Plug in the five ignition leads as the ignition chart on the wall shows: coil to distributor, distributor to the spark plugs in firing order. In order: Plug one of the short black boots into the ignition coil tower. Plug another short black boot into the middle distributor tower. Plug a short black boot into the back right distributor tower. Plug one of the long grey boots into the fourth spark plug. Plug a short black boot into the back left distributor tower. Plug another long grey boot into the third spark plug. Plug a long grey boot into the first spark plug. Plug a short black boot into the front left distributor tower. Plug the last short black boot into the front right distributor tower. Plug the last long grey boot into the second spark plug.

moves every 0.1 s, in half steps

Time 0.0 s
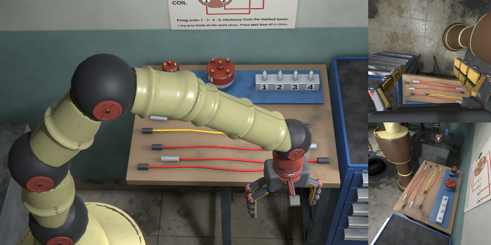C552 R534804418500600499401499488132e451673403

R499496498500500500460
R493500504500502500460
R487502513500506500460
R475510527498512501500
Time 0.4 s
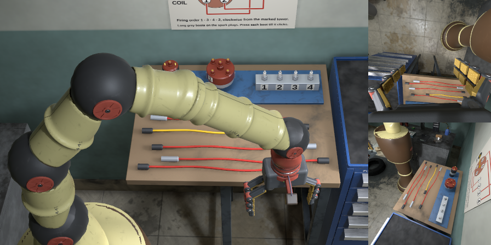C552 R533805420500600499400499492132e450673404

R463518542498518501500
R450526558497524502460
R440530569498530504460
R436532577498534504460
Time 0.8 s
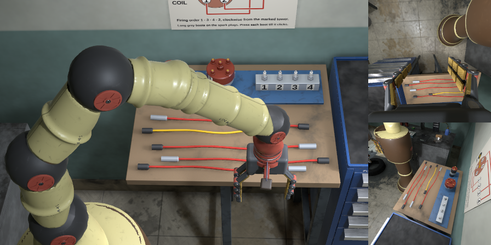C552 R523811432497600496401497511102e449674408

R434534581498534504460
R433536579498534504460
R432540577498534504460
R432540577498534504461
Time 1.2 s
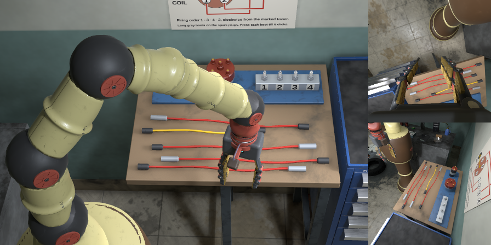C552 R509820449494600494406497535065e448676416

R433536579499534506500
R436534580501534504500
R436532580499534503500
R433532579498534504500
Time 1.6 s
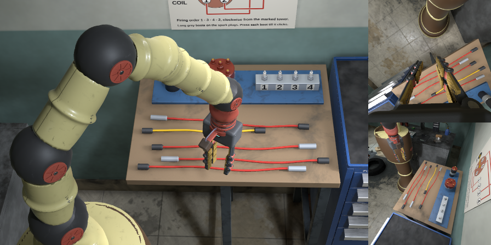C552 R496827466491599493418496557039e448679426

R431532580499534506500
R433532579501534504500
R433532576501534504500
R433530576498536504500
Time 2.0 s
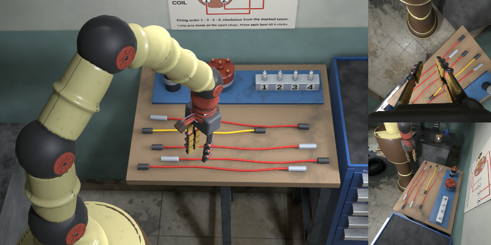C552 R482835482487599494434496575039e447683437

R431530580498536504500
R432532582501534504500
R434534581501534504500
R437536579499534506500
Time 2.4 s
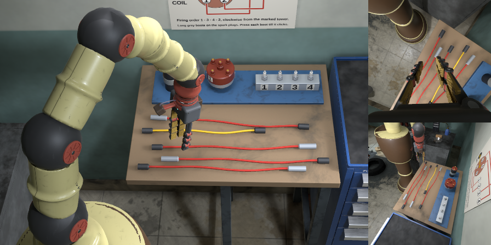C552 R469842499483598495455497589039e445689449

R440534579499536506500
R438534580501536504500
R433536584499534503500
R431536583498534504500
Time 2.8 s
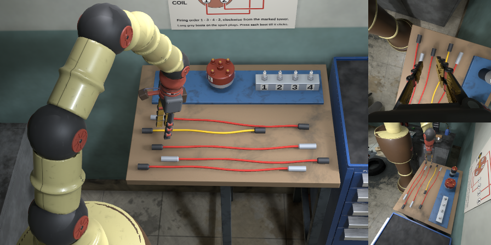C552 R456850516480598497478498597039e442697461

R434536581499534506500
R442534571501532504500
R451530560501528504500
R463522545501522502500
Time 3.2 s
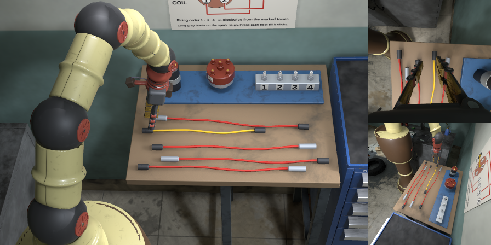C552 R444858531477597499499500600039e437705472

R477514530501516502500
R486506519
R493502507
hold
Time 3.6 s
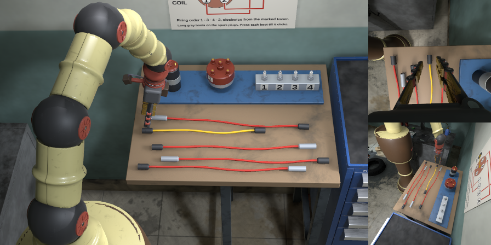C552 R442860534477597501504500600039e436708475

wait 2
R499496498
hold
R498494497
R498492497
hold
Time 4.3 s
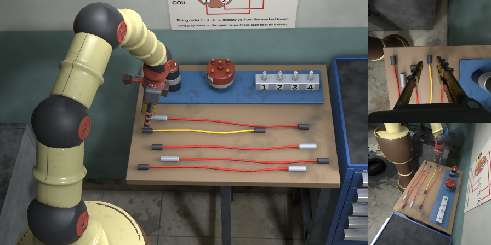C552 R442860534477597501504500600039e436708475

R498496497
hold
R498500497500502500492
R499508498
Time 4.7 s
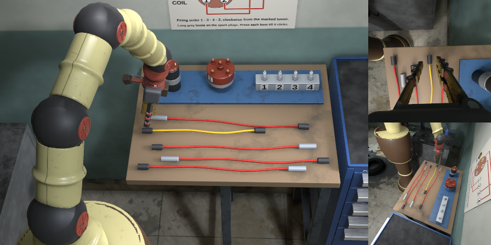C552 R441860534477597501505500600039e436708475

R499522496
R499540496
R498550497503500501500
R497550495
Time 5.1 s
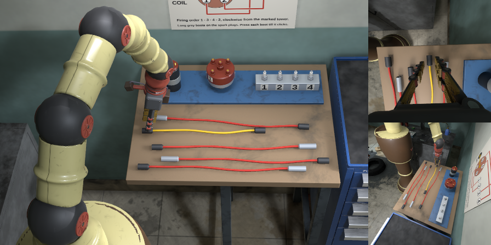C552 R442869534476597501505500600031e437713478

R497540495
R496524498
R497512499
R499504498
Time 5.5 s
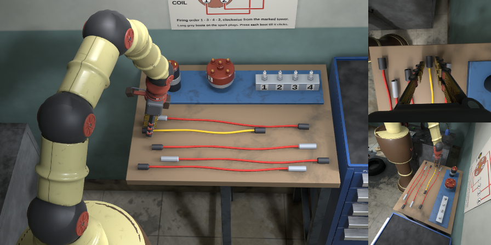C552 R441874534476597502505499600031e438718480

R498500497
hold
R498498497500500500469
hold
hold
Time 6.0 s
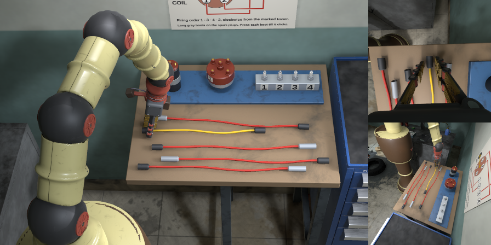C552 R441875534476597502505499600031e438719481

hold
hold
hold
hold
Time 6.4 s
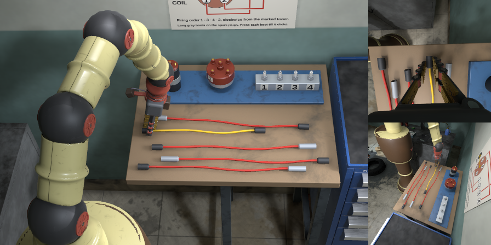C552 R441875534476597502505499600019e438719481

hold
hold
hold
hold
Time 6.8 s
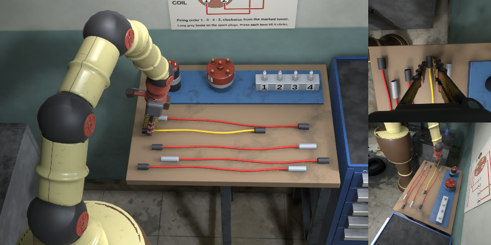C552 R441875534476597502505499600018e438719481

hold
R497488499
R497480502501500497500
R500470510500502493500
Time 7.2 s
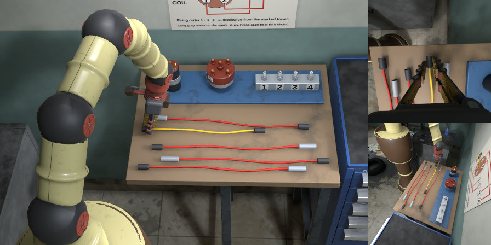C552 R441873534477597502505499600018e438717480

R501464516500502486500
R503456529500502478500
R504452538500502471500
R506452544499502467500
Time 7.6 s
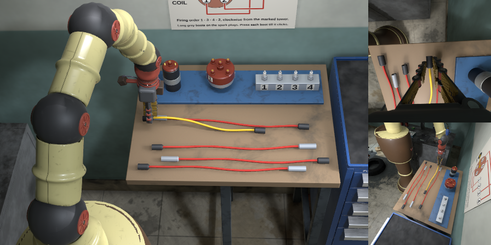C552 R442864541493600502507498600018e432712480

R505454547499502462500
R507456550500502461500
R510456554501502458500
R510454554501502458500
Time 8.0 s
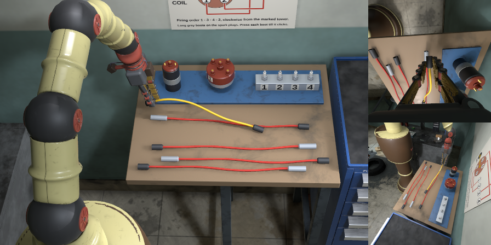C552 R444856552520598502507497600018e421710482

R509454552501502458500
R508452548502502460500
R508450548502502460500
R507452550501504458500
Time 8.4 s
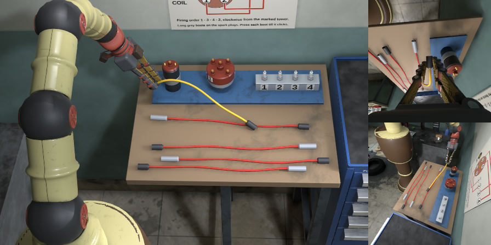C552 R446847562545589502508494600018e412712485

R509454552499504460500
R510454554499502460500
R513450554501502458500
R511454548501502458500
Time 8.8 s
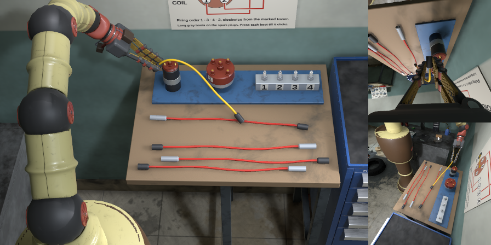C552 R448838574568573500509492599018e405721491

R514460542501502458500
R518472531501502458500
R523486520500502461500
R526498509501500466500
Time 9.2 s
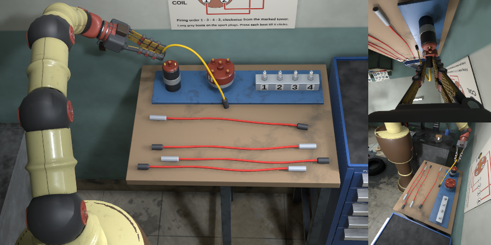C552 R451834581585553498508490599018e400733497

R526504502501500470500
R522506497500500478500
R515504497500500486500
R509500496499500491500
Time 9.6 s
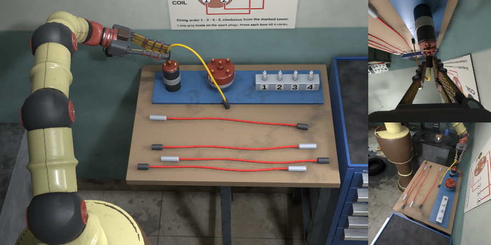C552 R455835581591541498507489599018e399742499

hold
hold
hold
hold
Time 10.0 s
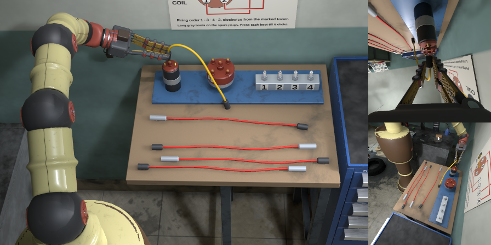C552 R455835581592540498507489599018e399743500

R502496496
R504496495
hold
hold
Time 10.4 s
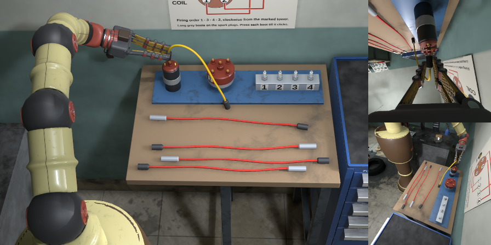C552 R455835581592540498507489599018e399743500

hold
R501502502496500493500
R502510503489500488500
R501518502487500485500
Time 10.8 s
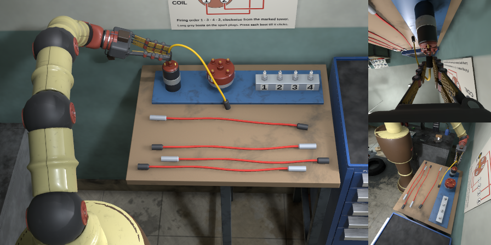C552 R455837581594535496507494600018e399747501

R501520502487500485500
R500520500492500488500
R501520497494500492500
R502520496
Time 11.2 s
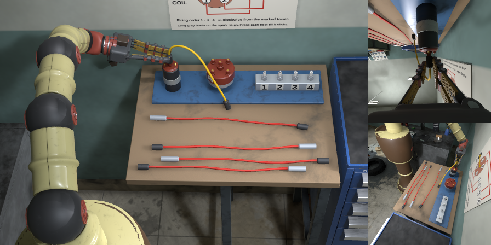C552 R455841582596527494507499600018e397757503

R502526496
R502524496
R502526496
hold
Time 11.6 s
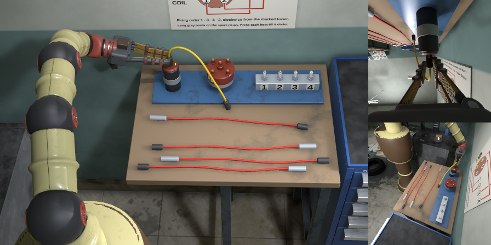C552 R455843582597525494507498600018e397762504

R502516496
R503504498
R504494499
R506492501
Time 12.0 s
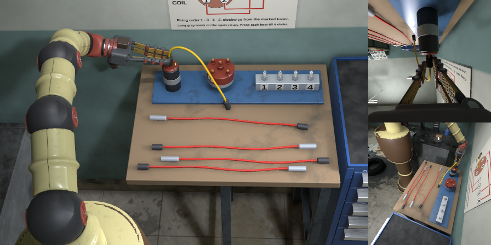C552 R455843582596527493507500600018e397761504

hold
R503492501
hold
R502496496500500500500
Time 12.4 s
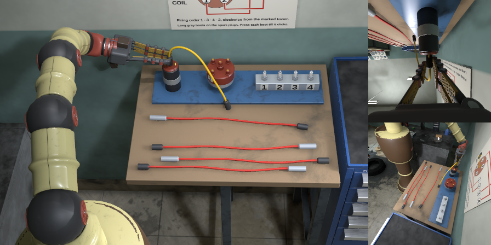C552 R455843582596527493507500600018e397760504

hold
hold
hold
R502496496500500500515
R502496496500500500509
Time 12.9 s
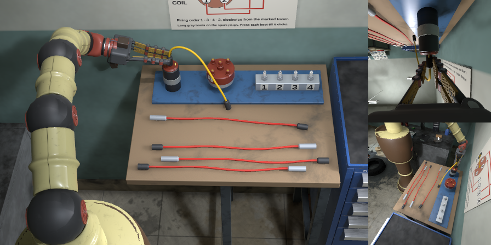C552 R455843582596527493507500600018e397760504

hold
hold
hold
hold
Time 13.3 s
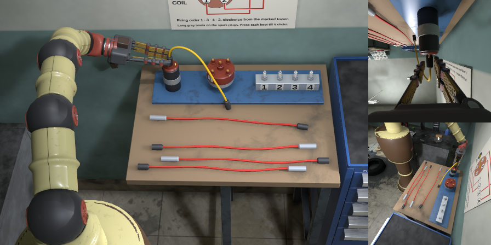C552 R455843582596527493507500600027e398760504

hold
hold
R495492496503500501500
R488488496503498501500
R479484495
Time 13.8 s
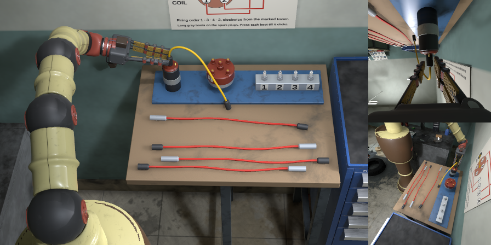C552 R454842582596527494506499600027e397759503

R476484490498496501500
R483486475497490502500
R500490457495484503512
R525496437492478506500
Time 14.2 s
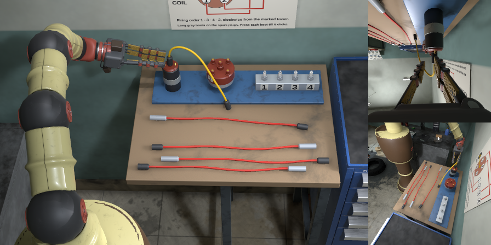C552 R451840576596529502497502600027e395749500

R544504422490472507500
R556510411488470508500
R557514406488468508500
R558514403486468507500
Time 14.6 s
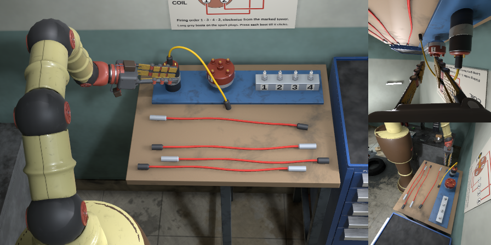C552 R462843558592534521474509596027e401731491

R556516404486468507500
R556518411487468506500
R558522422488468508500
R561530444488468508500
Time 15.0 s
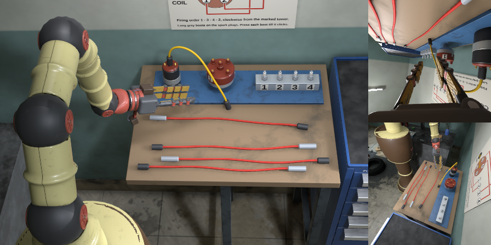C552 R474847541582541539451516586039e413721481

R566538470487468506500
R574552496486468507500
R578558515486468507500
R570556525490470507500e586538502
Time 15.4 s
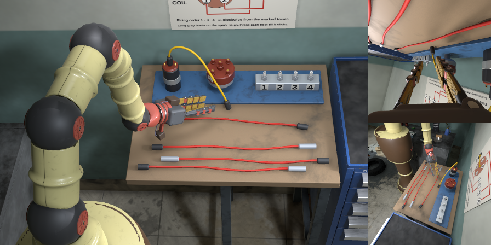C552 R489859541570549552433521571039e430724477

R558546526492474506500e574532503
R539530519495482503500
R525516512497488502500
R509504506
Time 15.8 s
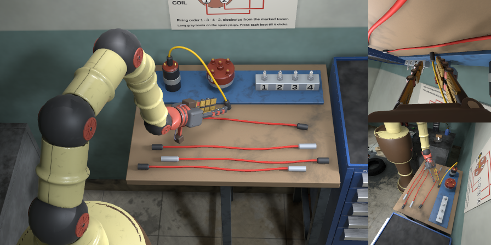C552 R498865545562553558424521562039e442729477

hold
hold
R500496500
hold
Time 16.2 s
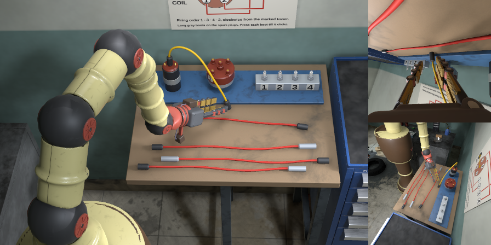C552 R498866545562553558424521562039e443729477

hold
hold
hold
R496494498
R493494497
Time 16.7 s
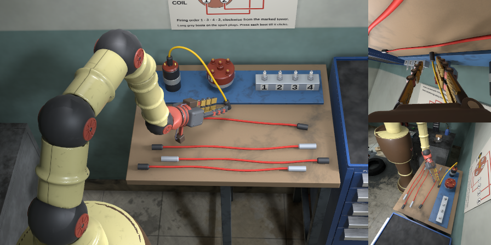C552 R498865545562553558424521562039e443729477

hold
hold
R499496498500498500500
hold
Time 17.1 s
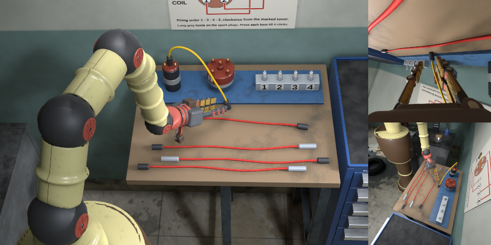C552 R497865545561553558424521561039e442729477

R502498499502500503500
R503500501504500507500
R506502506509500513500
R511506509513498523500
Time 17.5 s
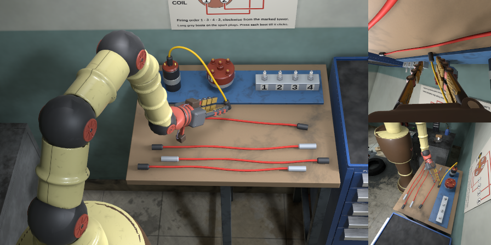C552 R498866546558555560423513562039e444729476

R516512516513498523495
R521516520508500516500
R517518522506500508500
R516516520503500505506
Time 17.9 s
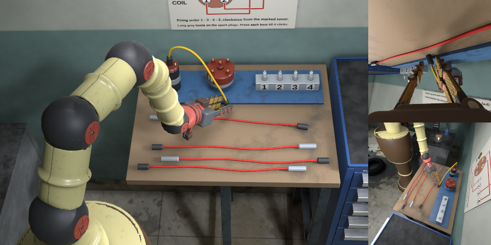C552 R503871551552557564422502562034e448734472

R513512515
R509508510
R507504507
R503500505
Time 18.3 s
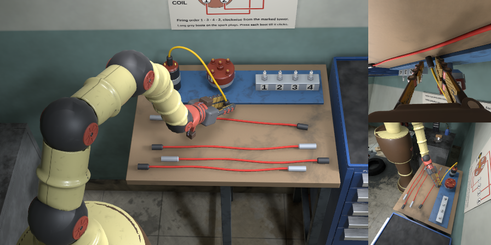C552 R505873554551557564422501562035e448739470

hold
hold
R497494495500500500466
hold
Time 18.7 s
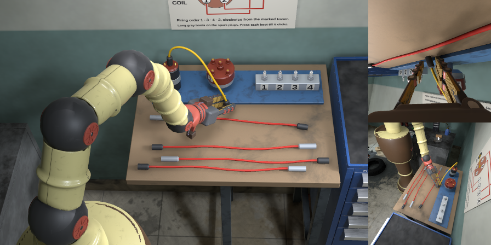C552 R505873554551557564422501562035e448739470

hold
hold
hold
hold
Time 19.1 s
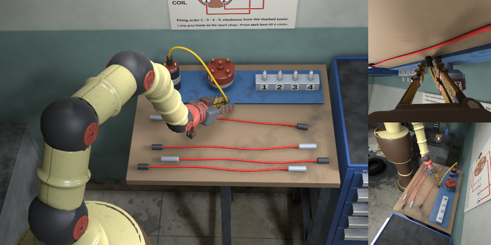C552 R505873554551557564422501562020e448739470

hold
hold
hold
hold
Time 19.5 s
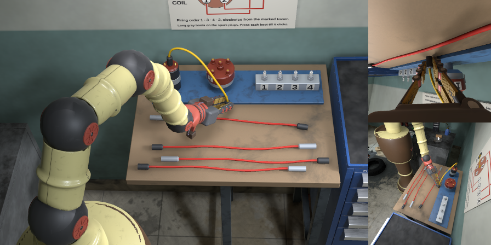C552 R505873554551557564422501562018e448739470

hold
hold
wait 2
R501498497
hold
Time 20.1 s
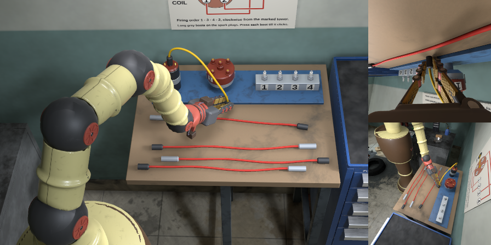C552 R505873554551557564422501562018e448739470

hold
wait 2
R499488496
R498478494
R496462493499502498500
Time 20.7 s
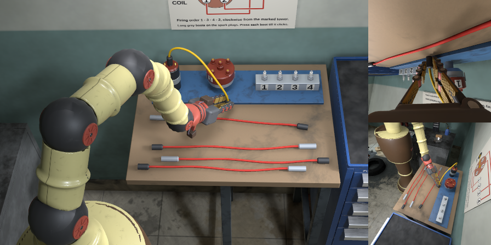C552 R505871553551557564422501562018e448738469

R489446491499504498500
R480426492498508497500
R476412492497512495500
R473408506497516495500
